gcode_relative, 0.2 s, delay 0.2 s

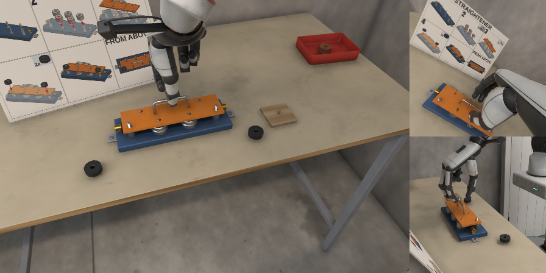R 654 241 112, -2 0 -100, 100 -10 -2, 34, tips 21 39 177, 34 94 178, 9 94 178, -14 57 93, -31 55 84. Camera 139 359 507, 65 -25 -72, -36 -93 0

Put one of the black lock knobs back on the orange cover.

G91 G1 X-11.0 Y31.1 Z1.8 A-0.3 B-0.5 C0.0 S50.2
